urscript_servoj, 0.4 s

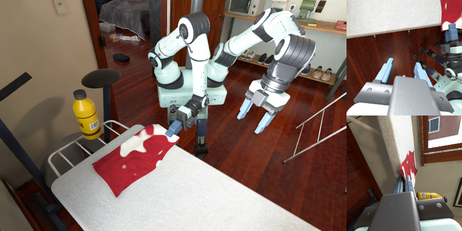R joints -38 53 -16 131 -107 82 87, 381 -173 887, 68 -69 -26, 18 -18 97, 9. L joints -10 41 14 57 -20 83 -42, 500 64 1036, -2 -18 -98, -89 -44 10, 59. Torso joints 326. Camera 900 -243 1400, -77 12 -62, 13 99 3
servoj([-0.6712, 0.9312, -0.2745, 2.2947, -1.8588, 1.4327, 1.5137]) # right
rq_move(231) # right
servoj([-0.1726, 0.7222, 0.2418, 0.9897, -0.3478, 1.4406, -0.7270]) # left
rq_move(94) # left
set_torso([0.326])

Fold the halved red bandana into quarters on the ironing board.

servoj([-0.6374, 0.5571, -0.2430, 2.3064, -1.7579, 1.1766, 1.1201]) # right
rq_move(243) # right
